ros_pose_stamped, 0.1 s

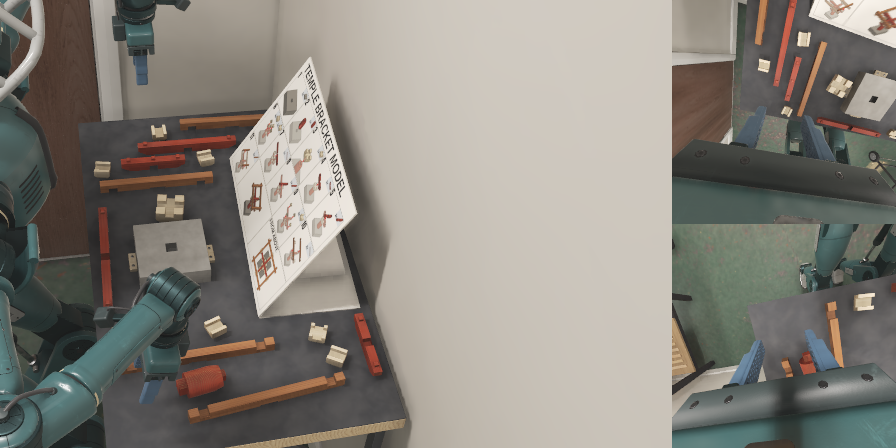R 270 -336 956, -24 0 -97, -2 100 0, 57. L 334 275 1079, 0 0 -100, 0 -100 0, 50. Base. Camera 233 -1152 2200, 24 64 -73, 96 -24 11
right_pose: {position: {x: 0.2703, y: -0.3364, z: 0.9559}, orientation: {x: 0.012, y: -0.993, z: -0.001, w: 0.119}}
right_gripper: {position: 0.0570}
left_pose: {position: {x: 0.3335, y: 0.2752, z: 1.0795}, orientation: {x: -1.000, y: 0.000, z: 0.000, w: 0.000}}
left_gripper: {position: 0.0497}
base: {forward: 0.0000, left: 0.0000, turn_left: 0.000}

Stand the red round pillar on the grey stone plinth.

right_pose: {position: {x: 0.2823, y: -0.3312, z: 0.9627}, orientation: {x: 0.020, y: -0.987, z: 0.004, w: 0.162}}
left_pose: {position: {x: 0.3345, y: 0.3023, z: 1.0805}, orientation: {x: -1.000, y: 0.000, z: 0.000, w: 0.000}}
